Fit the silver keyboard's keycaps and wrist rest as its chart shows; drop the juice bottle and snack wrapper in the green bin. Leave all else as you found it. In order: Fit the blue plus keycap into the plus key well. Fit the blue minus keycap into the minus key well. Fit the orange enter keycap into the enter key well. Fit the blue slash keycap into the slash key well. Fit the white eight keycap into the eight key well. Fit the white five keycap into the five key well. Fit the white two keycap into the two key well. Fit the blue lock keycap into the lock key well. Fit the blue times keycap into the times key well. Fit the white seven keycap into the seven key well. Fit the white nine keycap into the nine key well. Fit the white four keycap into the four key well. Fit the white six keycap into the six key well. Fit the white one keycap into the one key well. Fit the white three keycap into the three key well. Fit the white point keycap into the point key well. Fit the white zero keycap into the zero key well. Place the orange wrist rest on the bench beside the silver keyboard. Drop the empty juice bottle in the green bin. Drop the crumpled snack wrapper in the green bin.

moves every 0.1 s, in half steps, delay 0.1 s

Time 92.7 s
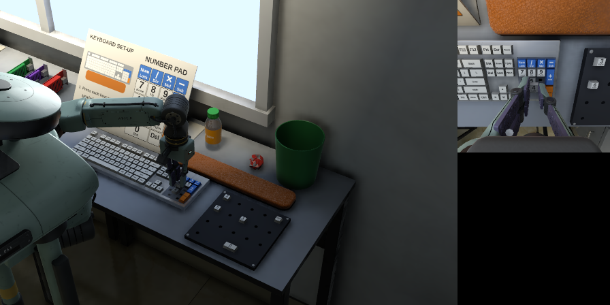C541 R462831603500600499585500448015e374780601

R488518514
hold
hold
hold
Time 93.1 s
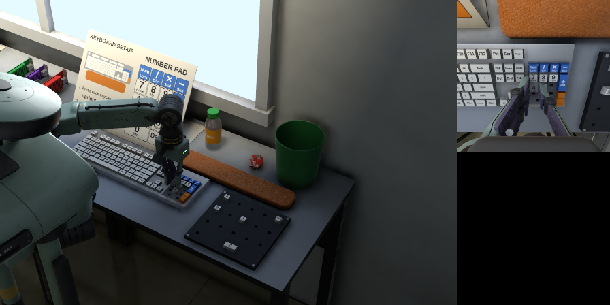C541 R460834606500600500585500448015e370783599

hold
R500500500
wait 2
R500504500
R500506500
R500506500
hold
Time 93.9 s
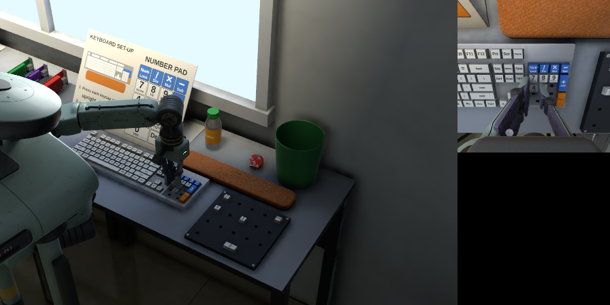C541 R460835606500600500585500448015e370783599

hold
R500500500
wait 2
R500500500500500500514
R500500500500500500513
hold
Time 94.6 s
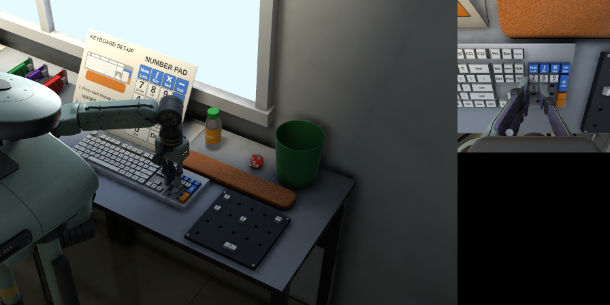C541 R459835606500600500585500448017e370783599

hold
hold
hold
R498498501501500502500
R497492502504500505500
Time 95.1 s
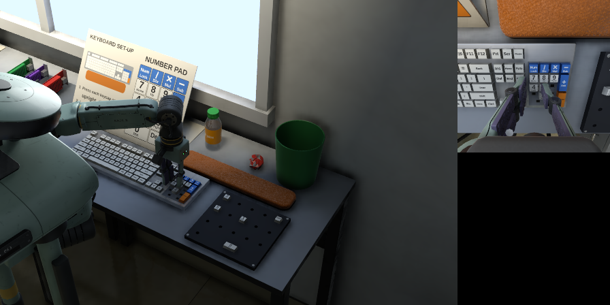C541 R459835606500600500585500448028e370783599

R491490504506500508500e506476501
R483494510507500510500e502476499
R483502510504500509500
R491512504
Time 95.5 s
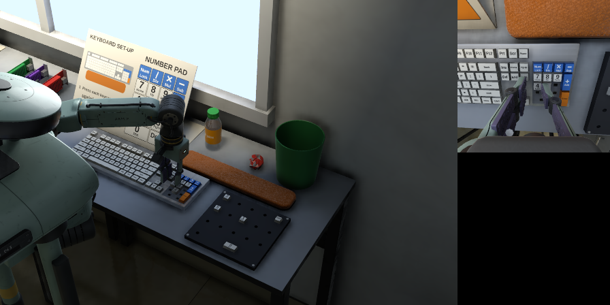C541 R457833607495600504585507448028e371779599

R500506500
R500486500
R500478500
hold
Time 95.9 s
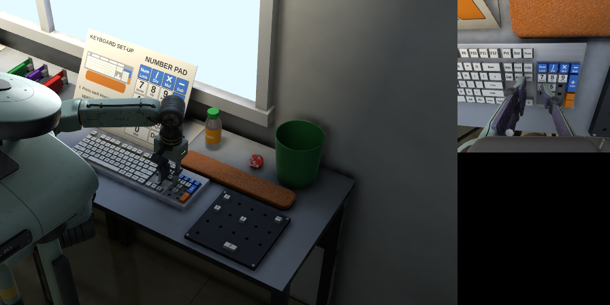C541 R456833607492600504585509448028e371779599

hold
hold
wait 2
R510498493
R524496485
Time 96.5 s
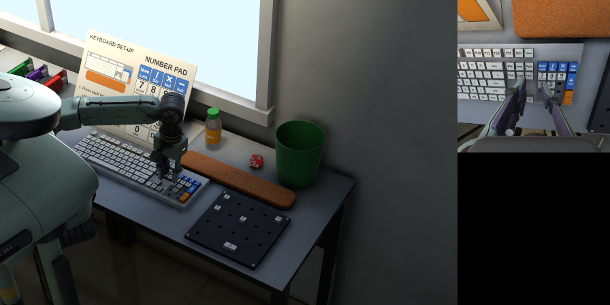C541 R456832607492600504585509448028e371778599

R547496469500500497500e539494513
R566500455498500494500e552496517
R584502442494500492500e571502520
R591500439494500492500e578506520
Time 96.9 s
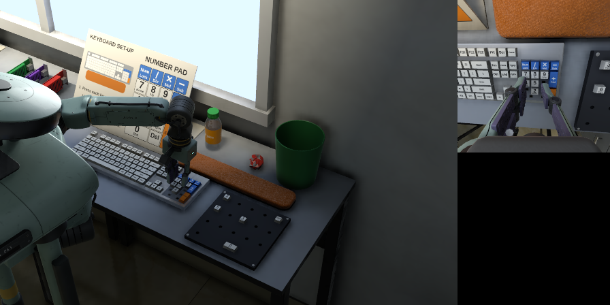C541 R465831601494600504585507448028e379777602

R593502438495500494500e589506517
R589506438495500494500e590504511
R576516448
R553526461
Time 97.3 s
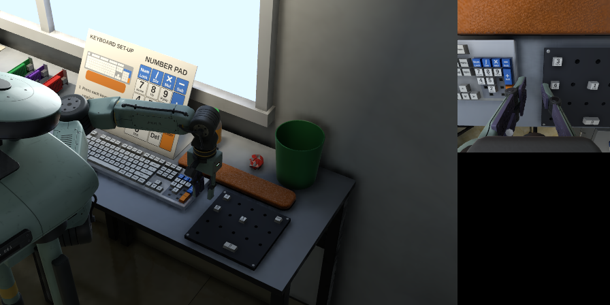C541 R485832588499600500585501448028e397778606

R526530478
R507524493
R499514498
hold
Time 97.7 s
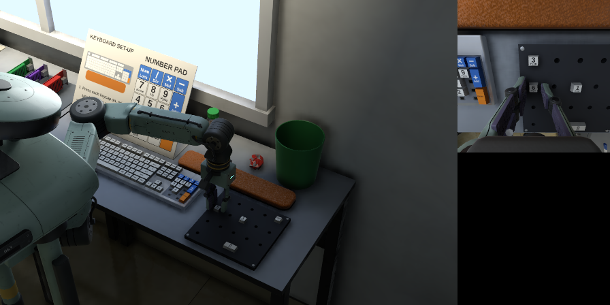C541 R492837583499600500585500448028e405781606

hold
hold
hold
R500500500500500500484
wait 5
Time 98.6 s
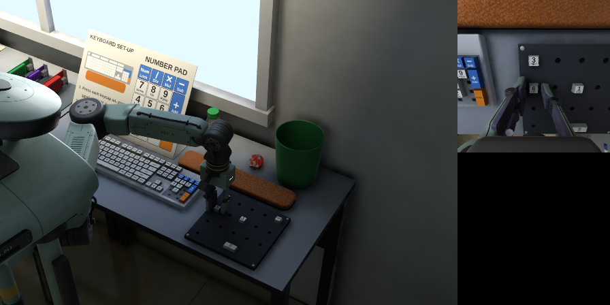C541 R492838583500600500585500448028e405781606

hold
hold
hold
hold
R500494500500500500495
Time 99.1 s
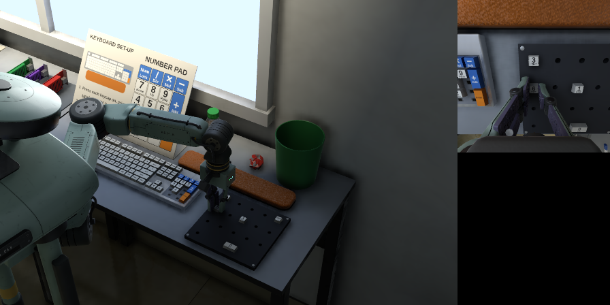C541 R492838583500600500585500448016e405781606

R498484501
R488474511
R470468524
R449472539e438486496
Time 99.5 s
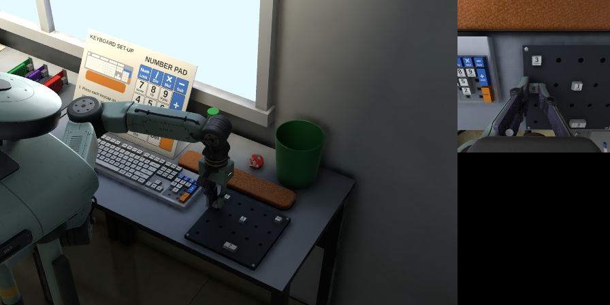C541 R490834584500600500585500448016e403780606

R425484557e414490491
R417496563
R425504560
R442512547501500502500
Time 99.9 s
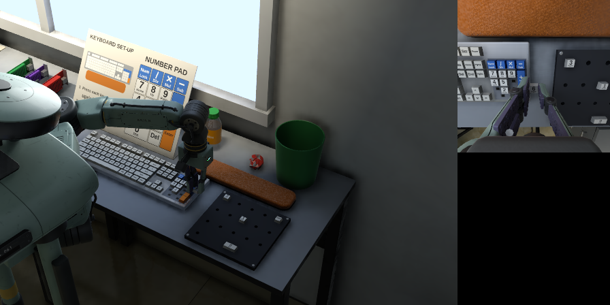C541 R475831596500600499585499448016e387779604

R466518527
R484518509
hold
R500502500
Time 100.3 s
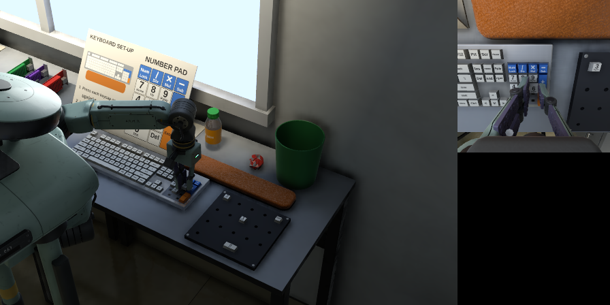C541 R468834601500600500585500448016e378782602

hold
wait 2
R498504501
R498506501
hold
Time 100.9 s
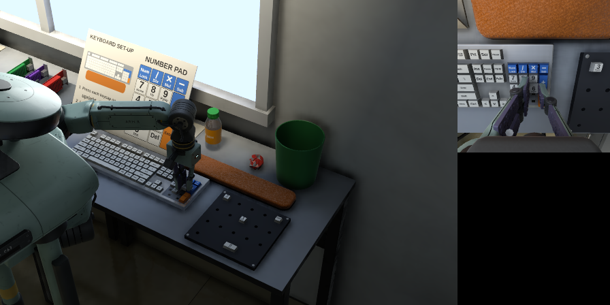C541 R468835601500600500585500448016e378782602

R500502500
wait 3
R499502498500500500515
R499502498500500500511
hold
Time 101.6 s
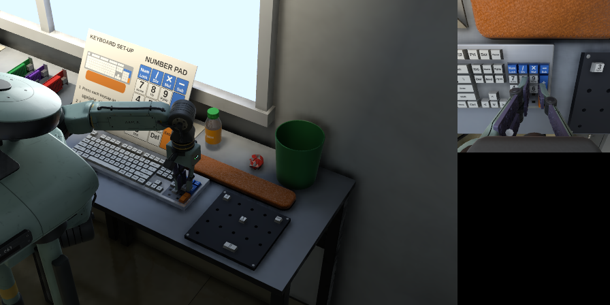C541 R468835601500600500585500448018e378782602

R500502500
hold
hold
R498498501501500502500
R496492501504500505500
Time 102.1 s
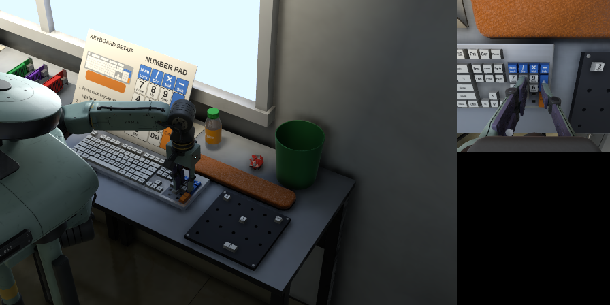C541 R468835601500600500585500448027e378782602

R490490503506500508500
R484494509505500511500e504474499
R485504511504500509500
R492514506
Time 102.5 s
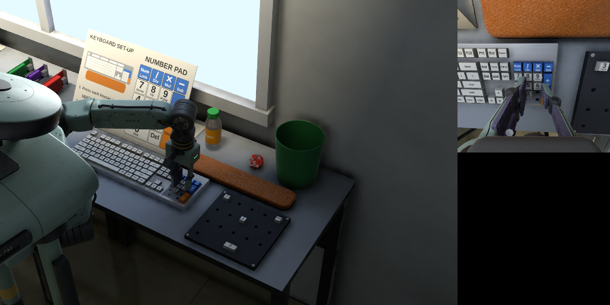C541 R466833602495600503585506448027e379779602

R497508500501500502500
R497488500
R499482498
R500486500
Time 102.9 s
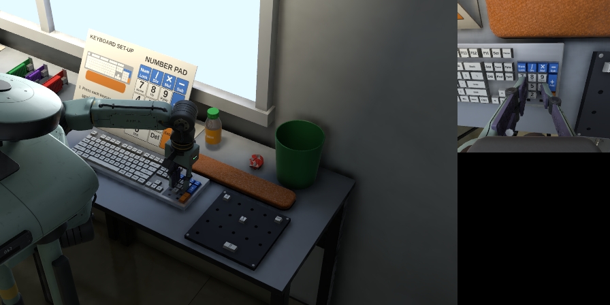C541 R464834602492600504585509448027e379778602

hold
hold
hold
hold
R510498493
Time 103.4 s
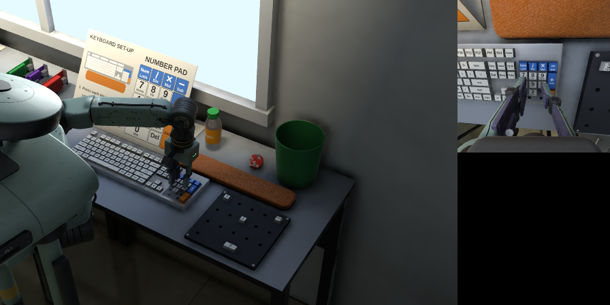C541 R464832602492600505585509448027e379777602

R525496484
R547496469499500498500
R566498455498500497500e559494514
R581500444496500495500
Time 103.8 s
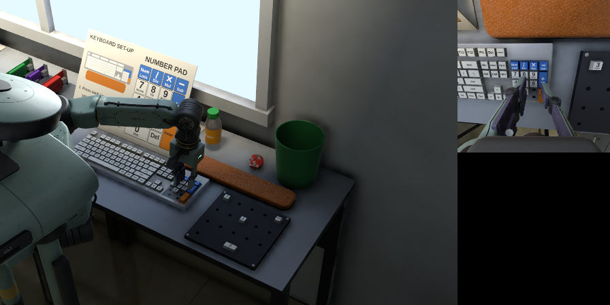C541 R470831599493600504585508448027e384777603

R591500439497500492500
R591500439496500491500
R591498439496500491500e586502502
R589500438e589498497
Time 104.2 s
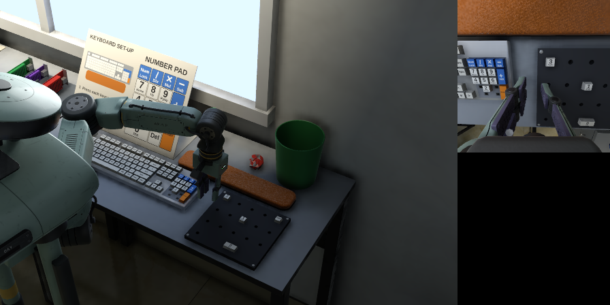C541 R488831586497600502585503448027e402778606

R585502441498500497500e595498491
R574514449e579504490
R553524461
R528528477
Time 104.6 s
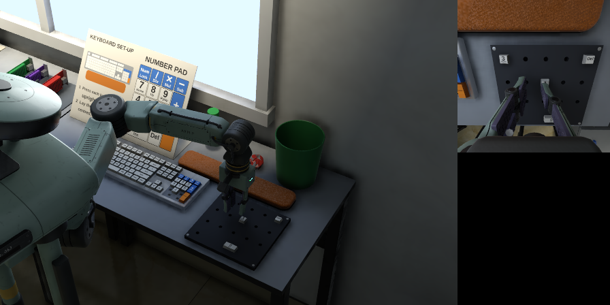C541 R506832574499600500586501448027e421777604

R508526494
R498516501
hold
hold
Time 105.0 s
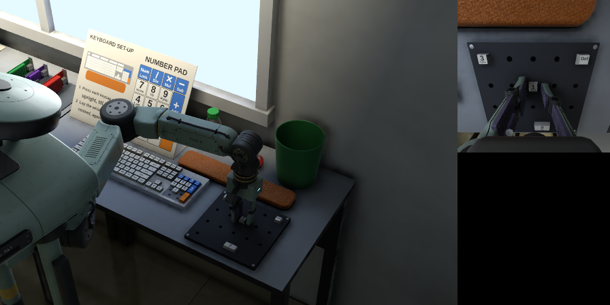C541 R510837571499600500586500448027e425780604

hold
hold
R500500500500500500484
hold
hold
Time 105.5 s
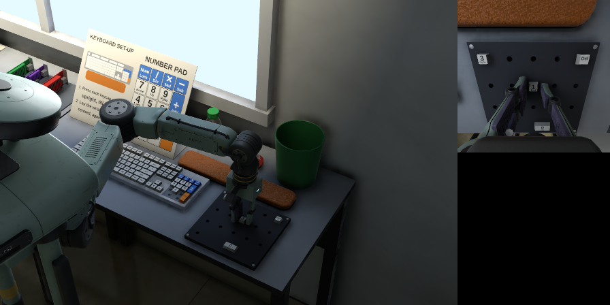C541 R509837571500600500585500448024e425780604

hold
hold
hold
R500494500
R501484502
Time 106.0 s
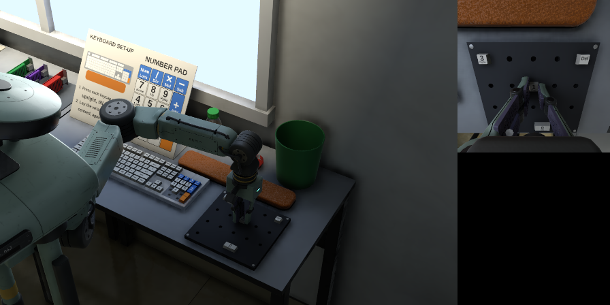C541 R509837571500600500585500448015e425780604

R490474507
R475468516
R451472528e443484509
R428484540e421492510
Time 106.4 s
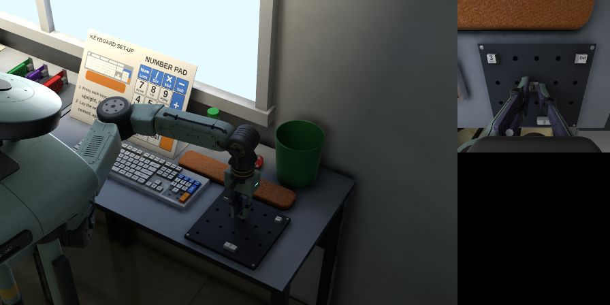C541 R507832573500600500585500448015e422778604

R412496549e403500509
R410502553e399508504
R408502554e397508498
R406500551e397506491
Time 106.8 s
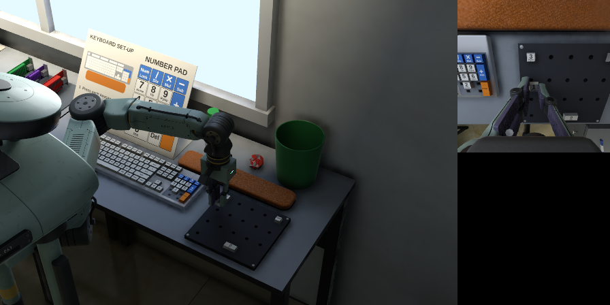C541 R490830583501600500585500448015e403778606

R405500549e399504484
R405500549
R412502546
R420506546
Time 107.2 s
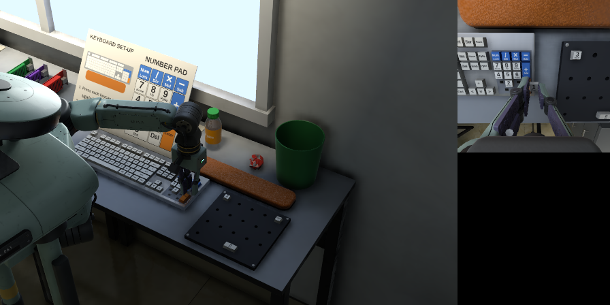C541 R470830593500600500585500448015e380780603

R441512535
R467516519e471502487
R486516508e486500495
R497508502
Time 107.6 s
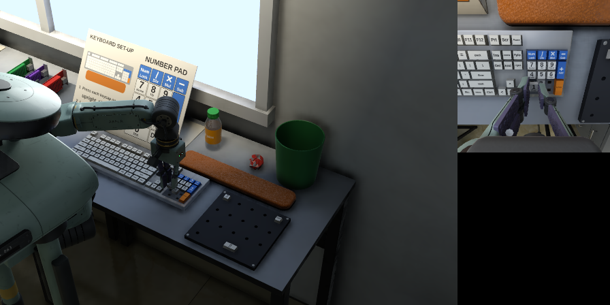C541 R457833601500600499585500448015e367782598

hold
hold
hold
hold
R502504499
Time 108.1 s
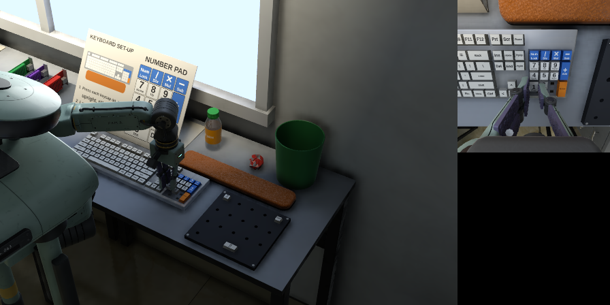C541 R456834601500600500585500448015e367783598

R503508500
R503508500
hold
hold
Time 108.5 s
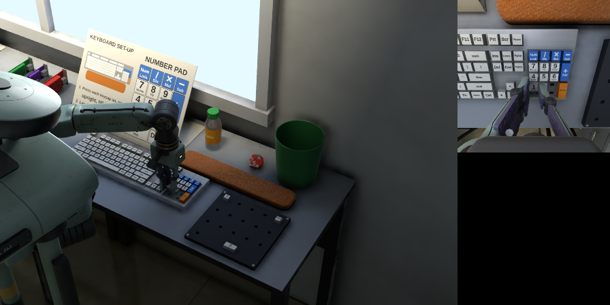C541 R457835601500600500585500448015e367783598

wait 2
R500500500500500500515
R500500500500500500512
hold
R500502500
